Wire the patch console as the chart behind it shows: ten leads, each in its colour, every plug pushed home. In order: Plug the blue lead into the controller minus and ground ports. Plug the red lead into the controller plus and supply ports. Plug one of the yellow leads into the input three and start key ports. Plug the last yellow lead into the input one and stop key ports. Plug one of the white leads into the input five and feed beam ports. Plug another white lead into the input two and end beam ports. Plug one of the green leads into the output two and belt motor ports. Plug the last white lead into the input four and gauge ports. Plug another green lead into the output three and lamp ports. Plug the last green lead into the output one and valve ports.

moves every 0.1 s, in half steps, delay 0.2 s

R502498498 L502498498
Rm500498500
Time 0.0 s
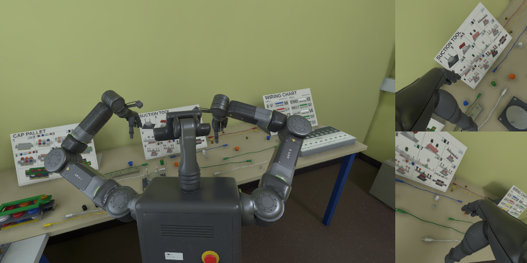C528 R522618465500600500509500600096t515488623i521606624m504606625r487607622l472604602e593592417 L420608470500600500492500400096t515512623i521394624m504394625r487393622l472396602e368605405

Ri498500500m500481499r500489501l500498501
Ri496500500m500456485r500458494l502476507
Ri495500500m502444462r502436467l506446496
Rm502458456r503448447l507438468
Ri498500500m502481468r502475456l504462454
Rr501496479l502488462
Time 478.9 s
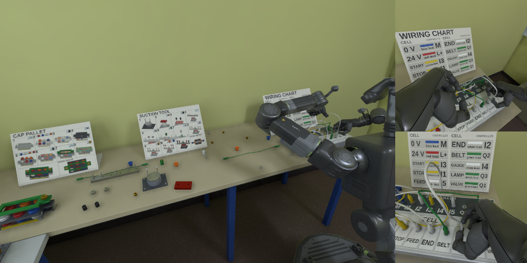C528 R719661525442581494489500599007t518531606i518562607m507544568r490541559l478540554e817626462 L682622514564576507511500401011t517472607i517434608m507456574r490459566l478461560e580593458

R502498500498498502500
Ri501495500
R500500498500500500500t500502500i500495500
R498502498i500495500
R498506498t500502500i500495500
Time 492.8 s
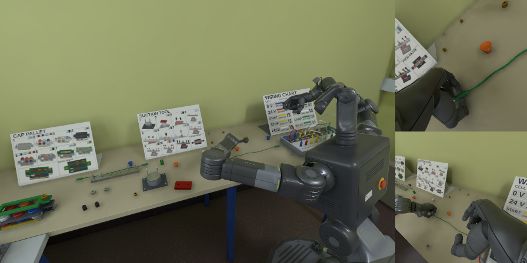C528 R624608499445577467448500585018t517523606i517571607m506543574r490541566l479539559e731612504 L536681497500600500528500404001t518466606i519443608m506456568r491460560l479460554e513616402

R470504504 L498454498500500496500m500500497l500499498
R470504506 L498436498502500494500e500474488
R472504506 L498412498504500490500m500499498r500499499l500499499e500468482
R474506504 L500398498504500486500e502466484
R474506504 L498388498504500484500e502468482
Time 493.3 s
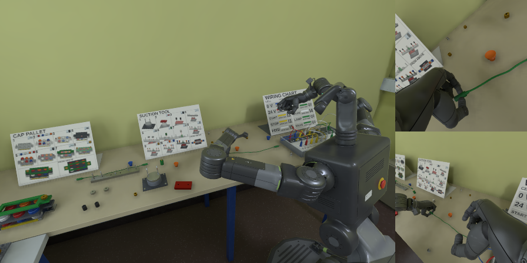C528 R617609501446577466447501585018t517523606i517571607m506543574r490541566l479539559e724611507 L536671498503600501528500404001t518466606i519444608m506456564r490459557l478459552e513612400

R472508506 L498388496504500482500r500498499e504468488
R472508506e480496508 L498388498504500482500e504470492
R474510506 L498388498504500484500e506472496
R476506504 L498386498506500484500e508472498
R474510504 L500390498506500484500e510470502
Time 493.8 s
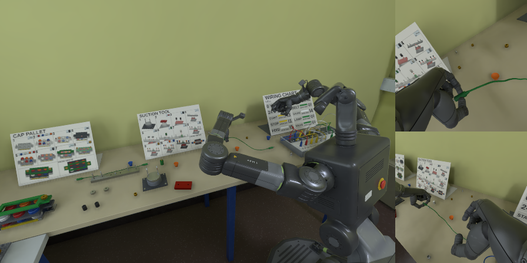C528 R610612503446577466447501585018t517523606i517571607m506543574r490541566l479539559e718611510 L536643497517598505529500404001t518466606i519444608m506455563r490457556l478458551e513603396

R474508506 L500388498506500484500
R474510506 L500388496504500484500
R474510506 L504388494504498484500
R474510504 L508388492506496484500
R474510504 L512390490506494484500e520460508
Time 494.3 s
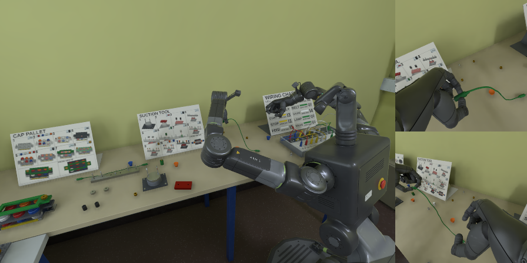C528 R603614505446577466447500585018t517523606i517571607m506543574r490541566l479539559e713611512 L536614497531595509529500404001t517466606i519444608m506455563r490457556l478458551e516596396

R474510504 L518392486506492484500
R476510506 L524392482508490484500
R476510506 L528394480508488484500
R474508506 L532396478508484484500
R474508506 L538396476508484484500e528454494
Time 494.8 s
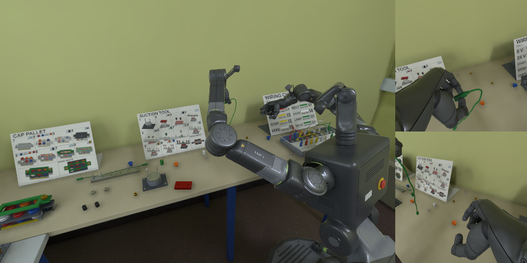C528 R595618507446577466447500585018t517523606i517571607m506543574r490541566l479539559e707612514 L540585495544588516534500406001t517466606i519444608m506455563r490457556l478458551e521586398

R480508504 L538400474508484484500e530452492
R482506500 L540400474508482484500
R480506492502500498500 L534414478506484486500
R472508484502500496500 L528434482504488490500
R462510474504500496500 L514464490
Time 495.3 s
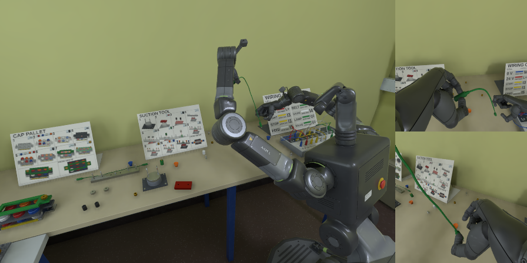C528 R589620508446577466447501585018t517523606i517571607m506543574r490541566l479539559e700612516 L550555489554578531549500413001t517466606i519444608m506455563r490457556l478458551e529572396

R452514468504500494500
R448516464506500492500
R450514466506502492500
R458510470504502494500e448484496
R468508476502500496500e458484494 Lt501496499i501505497
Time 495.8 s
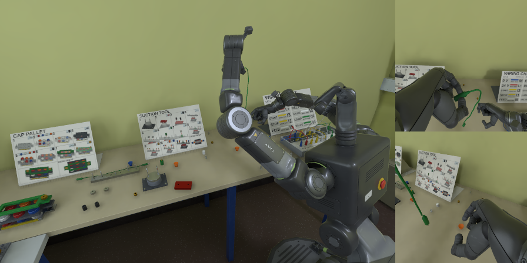C528 R579624503451581468447501585018t517523606i517571607m506543574r490541566l479539559e688610517 L553549487555576534553499415001t517466606i519444608m506455563r490457556l478458551e531570397

R484502486e476492496
R496500496502500500500
R502498500
hold
hold
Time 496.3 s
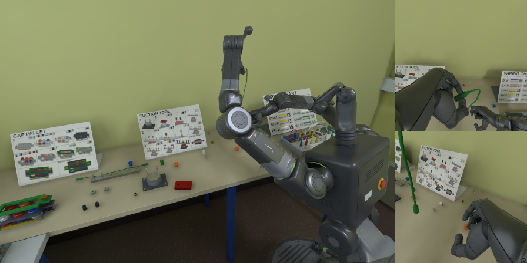C528 R571626498453583470447500585018t517523606i517571607m506543574r490541566l479539559e680607516 L553549487555576534553500415001t518466607i519444608m506455563r490457556l478458551e531570396

hold
hold
L504498498
hold
hold
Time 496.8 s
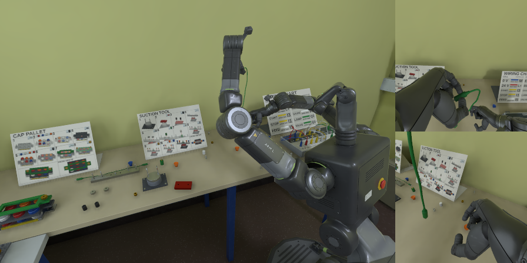C528 R571626498453583471447500585018t517523606i517571607m506543574r490541566l479539559e680607516 L553549487555576534553500415001t518466607i519444608m506455563r490457556l478458551e531570396

hold
hold
hold
hold
hold
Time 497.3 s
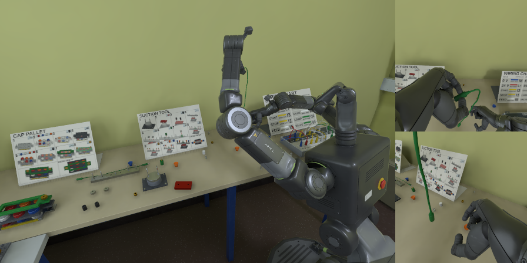C528 R571626498453583471447500585018t517523606i517571607m506543574r490541566l479539559e680607516 L553549487555576534553500415001t518466607i519444608m506455563r490457556l478458551e531570396

hold
hold
hold
hold
hold
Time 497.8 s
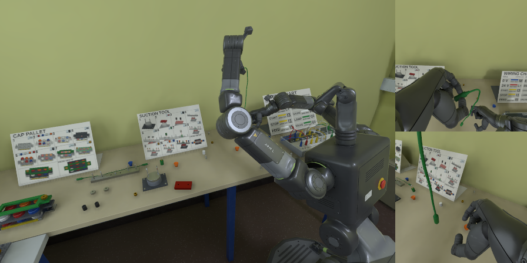C528 R571626498453583471447500585018t517523606i517571607m506543574r490541566l479539559e680607516 L553549487555576534553500415001t518466607i519444607m506455563r490457556l478458551e531570396

hold
hold
hold
hold
hold
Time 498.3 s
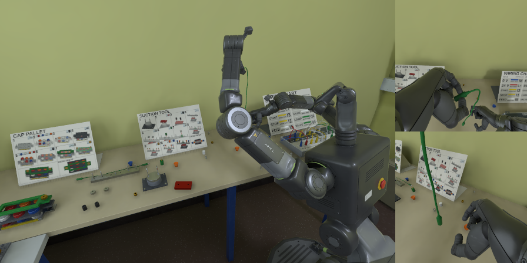C528 R571626498453583471447500585018t517523606i517571607m506543574r490541566l479539559e680607516 L553549487555576534553500415001t518466607i519444607m506455563r490457556l478458551e531570396

hold
hold
hold
hold
hold
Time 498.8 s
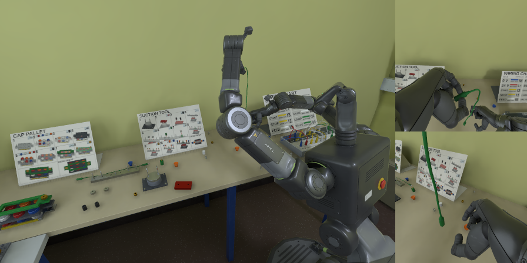C528 R571626498453583471447500585018t517523606i517571607m506543574r490541566l479539559e680607516 L553549487555576534553500415001t518466607i519444607m506455563r490457556l478458551e531570396

hold
hold
hold
hold
hold
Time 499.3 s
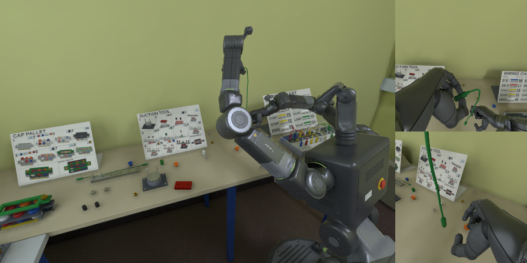C528 R571626498453583471447500585018t517523606i517571607m506543574r490541566l479539559e680607516 L553549487555576534553500415001t518466607i519444607m506455563r490457556l478458551e531570396

hold
hold
hold
hold
hold
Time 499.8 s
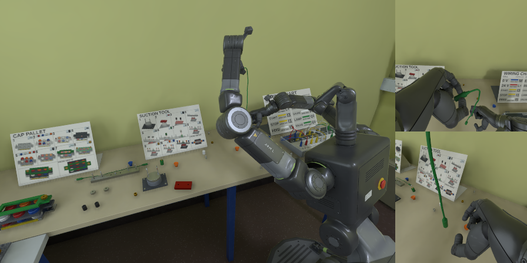C528 R571626498453583471447500585018t517523606i517571607m506543574r490541566l479539559e680607516 L553549487555576534553500415001t518466607i519444607m506455563r490457556l478458551e531570396

hold
Lt501495498i500504498
hold
hold
hold
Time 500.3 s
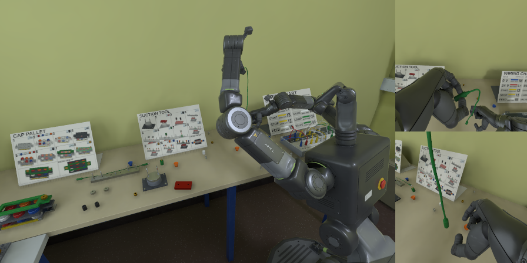C528 R571626498453583471447500585018t517523606i517571607m506543574r490541566l479539559e680607516 L553549487555576534553500415001t518466607i519444607m506455563r490457556l478458551e531570396

hold
hold
hold
hold
hold
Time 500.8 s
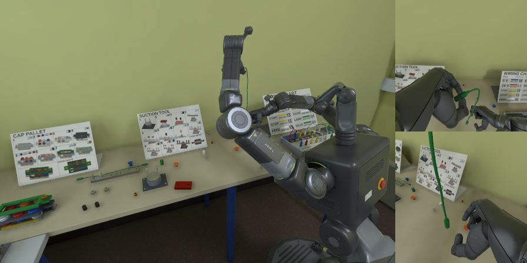C528 R571626498453583471447500585018t517523606i517571607m506543574r490541566l479539559e680607516 L553549487555576534553500415001t518466607i519444608m506455563r490457556l478458551e531570396

hold
R492496490498500500500
R482496484496502502500
R484496488
hold
hold
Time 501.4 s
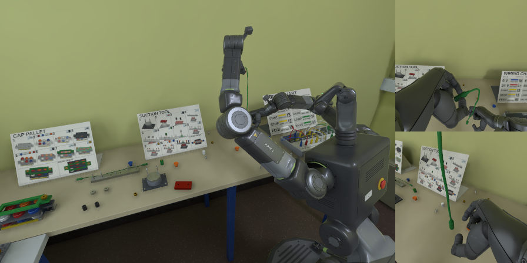C528 R569626496452582470448501585018t517523606i517571607m506543574r490541566l479539559e677607516 L553549487555576534553500415001t518466607i519444608m506455563r490457556l478458551e531570396

hold
hold
hold
R504496498
hold
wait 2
